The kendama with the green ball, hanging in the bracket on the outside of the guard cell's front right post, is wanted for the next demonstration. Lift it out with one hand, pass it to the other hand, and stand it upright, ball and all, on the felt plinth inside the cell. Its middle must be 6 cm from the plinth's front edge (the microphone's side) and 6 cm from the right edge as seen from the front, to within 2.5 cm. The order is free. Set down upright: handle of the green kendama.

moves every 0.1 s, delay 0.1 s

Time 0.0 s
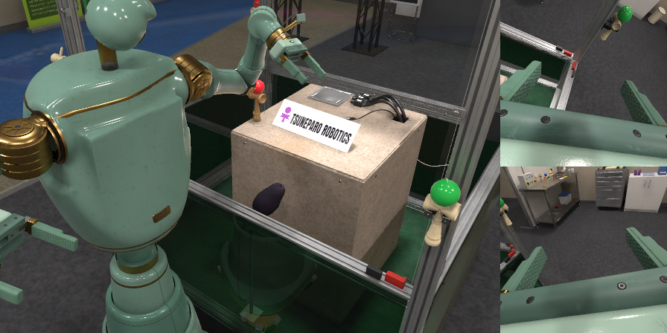C533 R428616361594518472475487404110e312609409 L542614535565554446448480417110e491645603

hold
R502499498 L501498497
R507498496500499499496 L503495493500501499500
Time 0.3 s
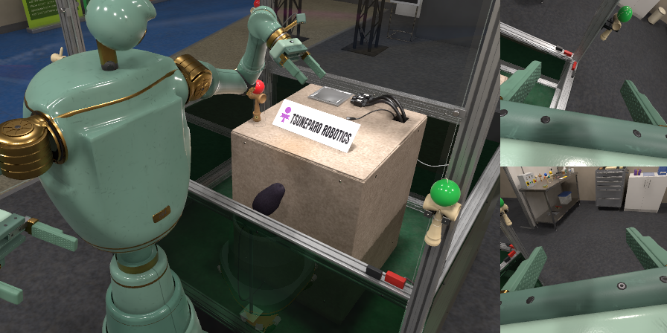C533 R428616361594518473475487404110e312609409 L542614535565554446448480417110e491645603

R515497491500498498500 L506489486499501497500
R523496485500497496495 L509484478498501496497
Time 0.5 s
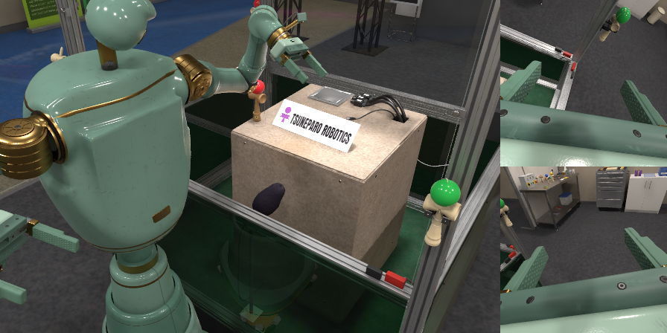C533 R430616360595517473475487404106e313609408 L543613533565553446447481417110e492643603

R533495481500496495500 L512479472498502495500
R542494479500495494496 L513478470498503494497
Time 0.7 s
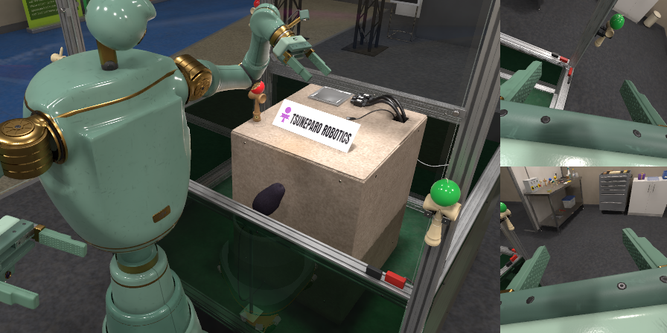C533 R436615356596514476478488403101e316609402 L545609528567550445446482418107e496639602

R549495481501494494500 L513477469498503494500
R552495483501495494496 L513476469497503494500
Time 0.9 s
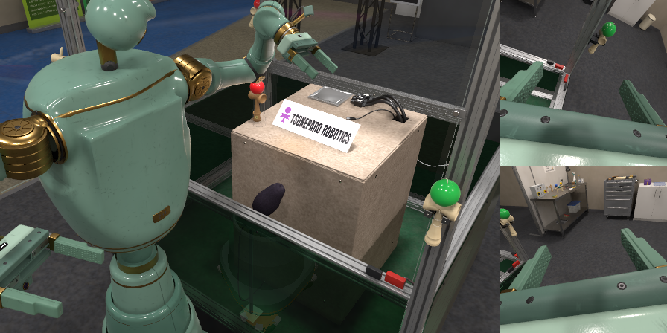C533 R445613352598510480481489402097e323611392 L548604522567547443443483419106e500633602

R552495487501496494500 L513476469497502493500
R553497491501496494496 L513476470497502493500
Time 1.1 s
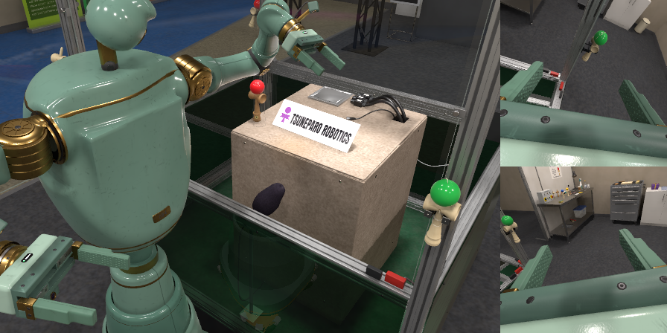C533 R457612349599506484485491402093e332614383 L551599515568543441441484421106e503626601

R554498495501496495500 L513476470497503493500
R554499499501496496496 L513476469498503494497
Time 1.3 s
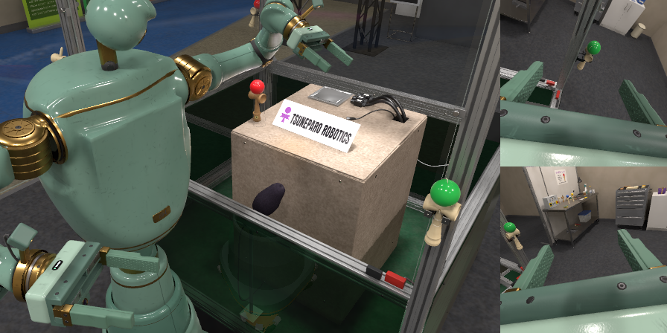C533 R468612347599502488488492401089e342616376 L554594508569539439439486422106e505618600

R554499503501496496500 L513477469498503494507
R554499506501496496496 L513476469497503493505
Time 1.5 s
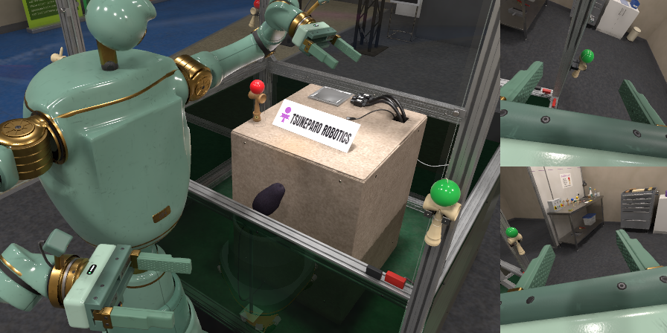C533 R480611347600499491491494401085e353618371 L557589502570535437437488423106e507610598

R553500509501496496500 L513476470497503493500
R553500513501497497496 L512476470497502494500
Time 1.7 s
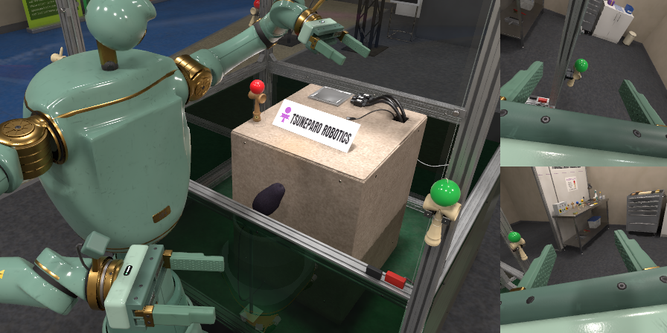C533 R492611349600497494494495400081e364620367 L560584495570531435435490425106e509602595

R552501516501497497500 L512476469497502494500e509473479
R550500519501497497497 L513476469497503494500
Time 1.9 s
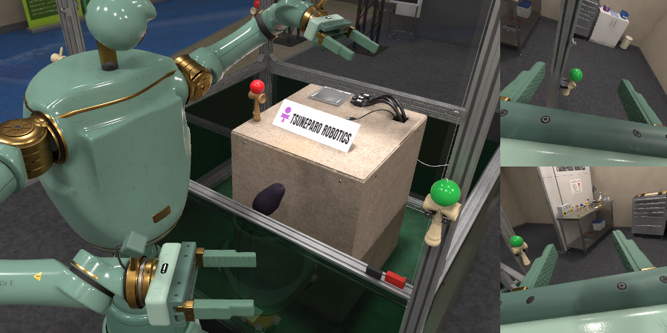C533 R503611352600495497497496400077e375621365 L562579488570527434434491426101e510594591

R549502523502497498500 L513476469498503493500
R548500526501497498496 L512475470498503493497
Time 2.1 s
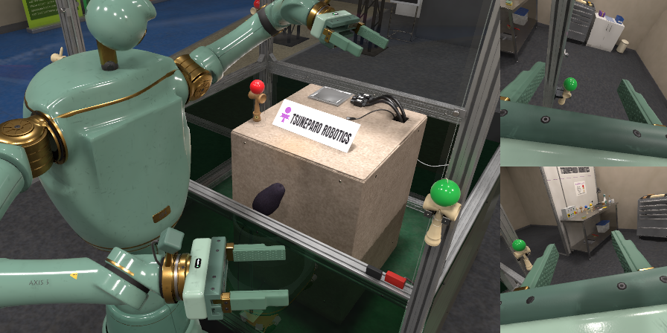C533 R514612357600493500499497400074e385621365 L565574482570523432432493427101e512589586

R547500528501497498500 L512476470497503493507
R545501530501497498497 L512476470497502494500
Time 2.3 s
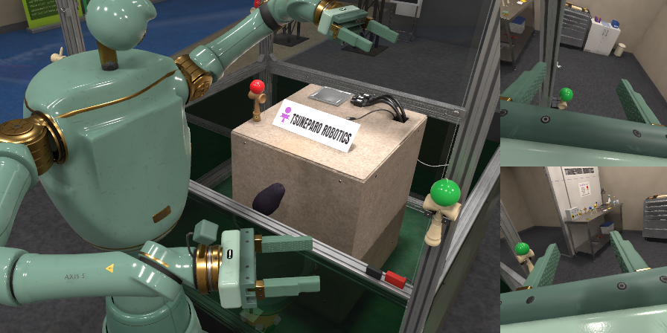C533 R524612362600492502502498400070e395621366 L568569475569519430430495429098e513584581

R544501533501497498500 L512476470497502494500
R542501535500497498497 L512477472498502494500
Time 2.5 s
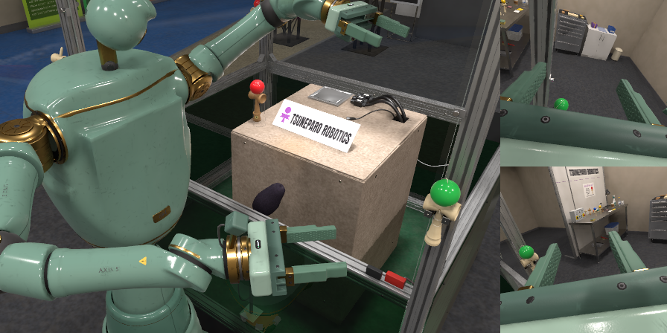C533 R534612369599490505504499400067e405621368 L571565469569515429429497430098e515580576

R540500538500497499500e542503518 L509481477498502495500
R538500539501497499497e541504521 L506487485498502496503
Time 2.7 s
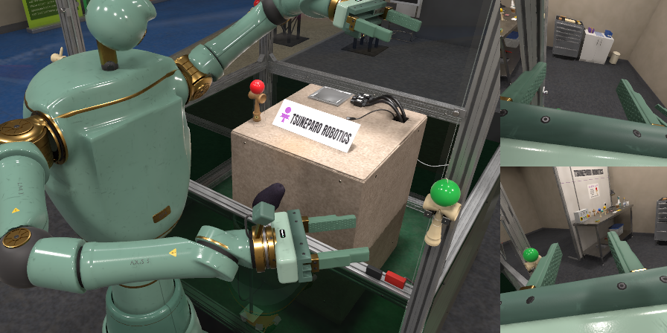C533 R543612377599489507507499400064e414621371 L573560463568512428427499431098e516576570

R536501542501497499500e537500522 L503492492
R534500544500497498497e536497524 L501496498499500499496
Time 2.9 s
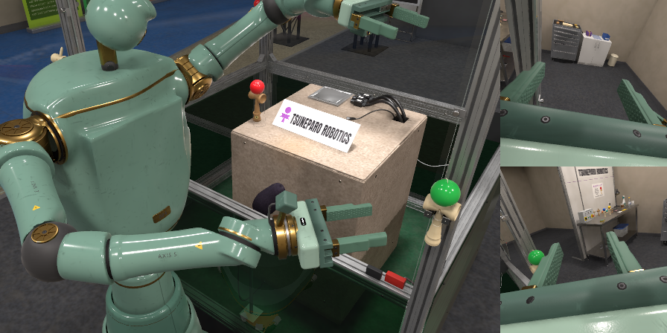C533 R551613385599488509509500400061e422622376 L575558460568509427427500432101e517575566

R531501545500498499500e534496525
R529499547500498499500e531496527
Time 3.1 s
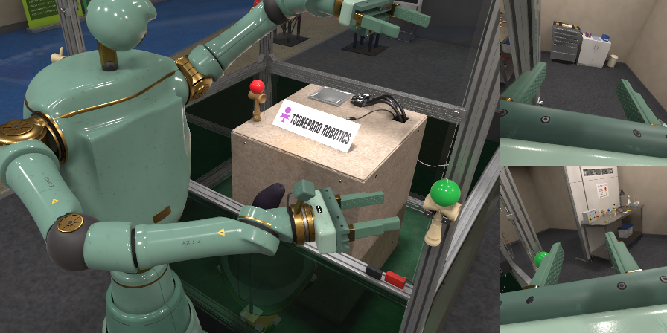C533 R558613395598487512512500401058e430622381 L575558459568509427427500432097e517575565

R525500543500498499500e529499527 L499499501
R520500537500498499497e524499524
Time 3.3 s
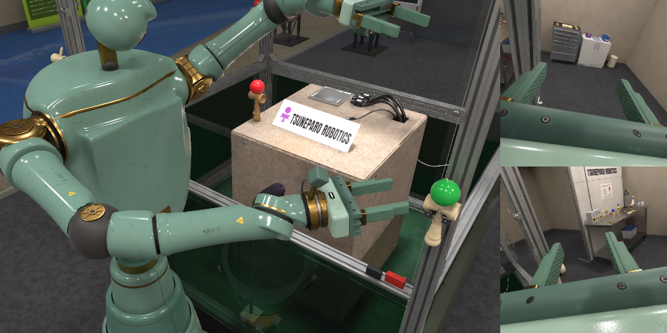C533 R564613404598487513513500401058e437622387 L575558459568509427427500432097e517575566

R514500527500498500500
R509500518
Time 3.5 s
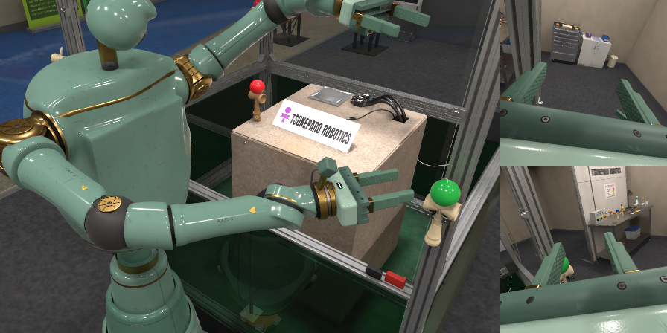C533 R568613412598486515515500401055e442622392 L575558460568509427427500432097e517575566

R504500509
hold
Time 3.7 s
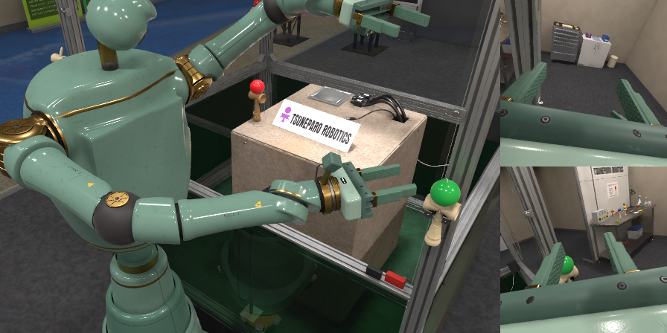C533 R570613415598486515516500401055e444621395 L575557460568509427427500432097e517575566

hold
hold
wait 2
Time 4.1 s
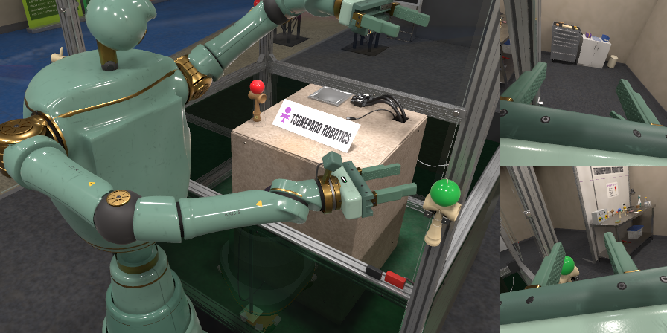C533 R570613415598486515515500401055e445621395 L575557460568509427427500432097e517575566

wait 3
R500502500 L499502500
R500507500e501510499 L499507500e498504500
R500513500e501515497 L500513500e497508500
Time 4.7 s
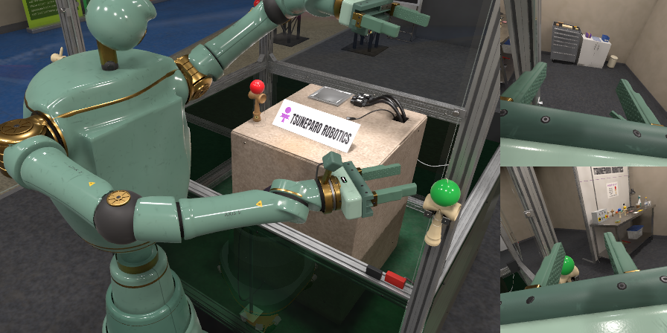C533 R570614415598486515515500401055e445622395 L575558460568509427427500432097e517575566

R500518500e501518496 L501517500e498513500
R500520499e501520496 L500520499e499515500
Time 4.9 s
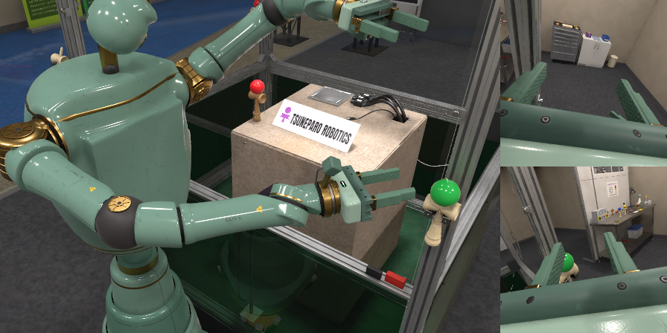C533 R570617415598487515515500401055e445625395 L575561460568509427427500432097e516577566

R500525500e501525496 L499525500e500518501
R500525500e501525495 L500526500501500500500e500519501
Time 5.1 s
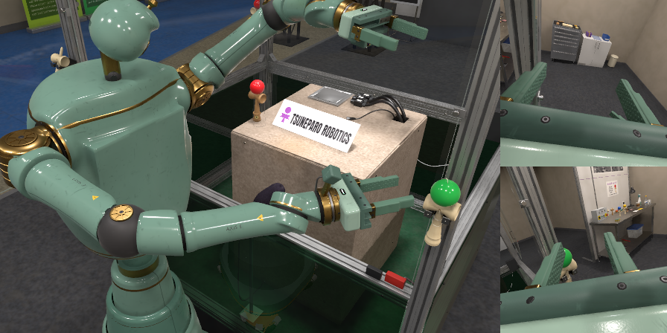C533 R570621415598487515515500401055e445629394 L575565459568509427427500432097e516580566

R500524500501500500500e501523494 L500524500e501520500
R500521500e501520494 L500522500e501520500
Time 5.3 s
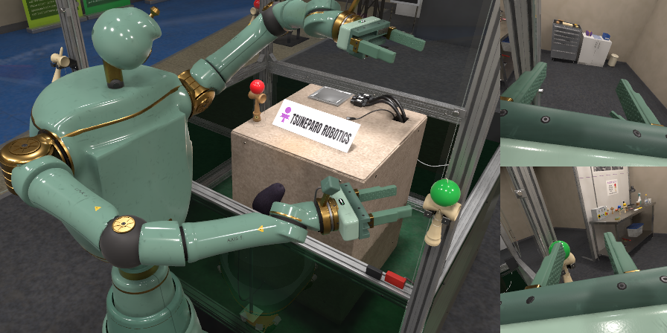C533 R570627415598487515515500401055e445635393 L575571459568509427427500432097e516584566

R499521500e501520494 L500520500e501520500
R499521500e501520494 L500521500e502520500
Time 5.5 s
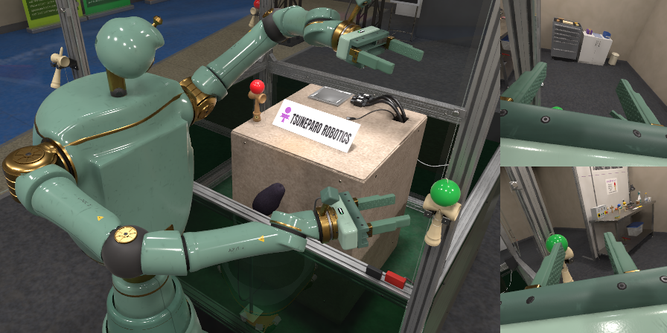C533 R570632415598487515515501401055e446639392 L575576459568509427427500432097e516588566

R499520500e502519494 L499520500e502520500
R500519500e502517494 L499519500e501519500
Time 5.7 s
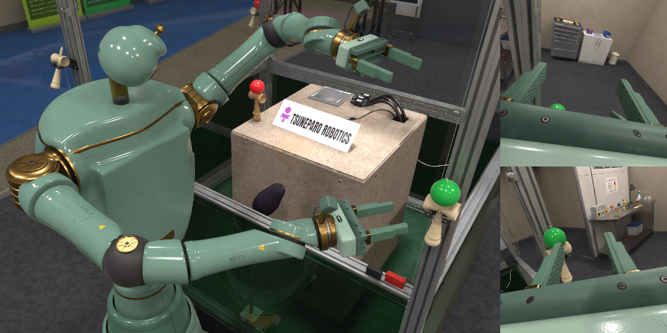C533 R570637415598486515515501401055e446643390 L575580459568509427427500432097e517593566

R500520500e502519493 L500520500e502520500
R500519500e502519493 L500520500e502521500
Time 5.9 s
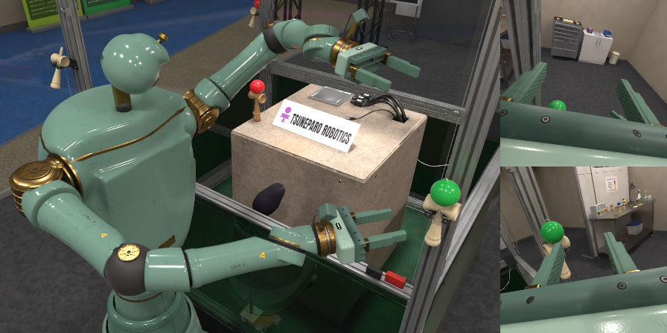C533 R570640415598487515515501401055e446647389 L575584459568509427427500432097e517597567

R500522500e502521493 L500521500e502522500
R499522501e502521493 L499522500e503522500
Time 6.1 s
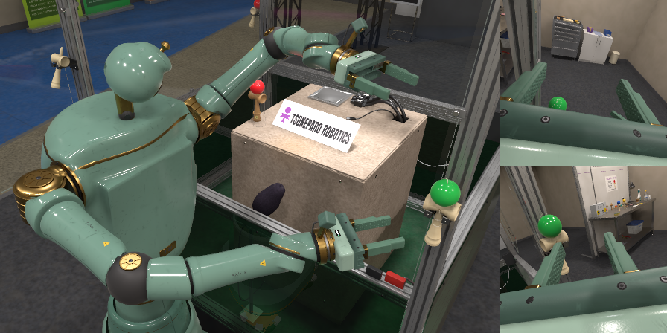C533 R570644415598486515515501401055e447651388 L575588459568509427427500432097e517601567

R499520500e502520493 L499521500e503521500
R499518500e502518493 L500519500e502520500
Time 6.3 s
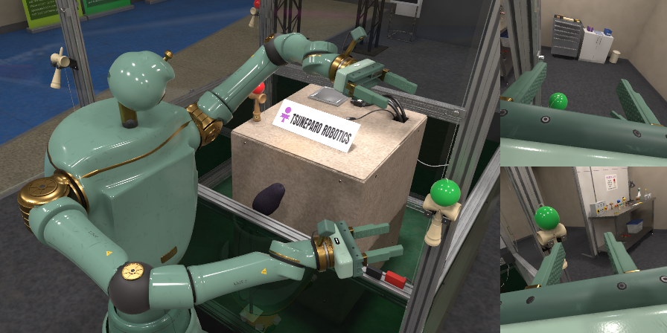C533 R570650415598487515515501401055e447656386 L576594459568509427427500432097e518606567

R500519500e503519493 L499519500e502520500
R500521501e503521493 L499521500e503522500
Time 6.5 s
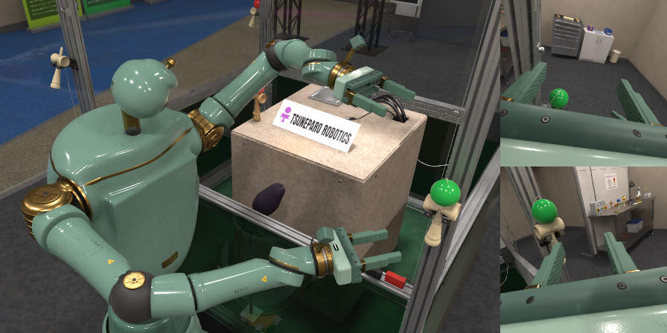C533 R570654415598486515515501401055e448660385 L576598459568509427427500432097e519610567

R500520501e503521492 L500520500e503522500
R499521500e503521491 L500520500e503522500
